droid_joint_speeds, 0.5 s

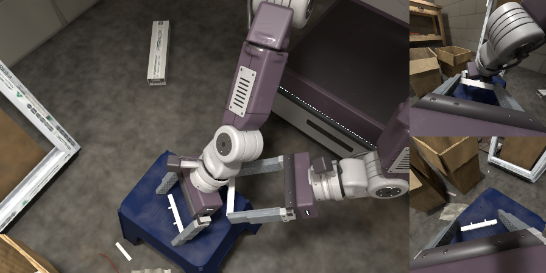R joints -17 96 39 121 -30 94, 658 -122 218, 53 -29 -80, -48 -88 0, 110. L joints -3 84 93 134 70 -8, 559 -20 316, 62 -72 -31, -78 -61 -17, 91. Torso joints 181. Camera 772 177 1049, -31 -39 -87, -67 74 -9

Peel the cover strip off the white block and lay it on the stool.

[-0.02, -0.20, 0.35, -0.23, 0.06, 0.29, 0.00, -0.07, -0.14, 0.00, -0.03, -0.38, 0.14, 0.22, 0.000]
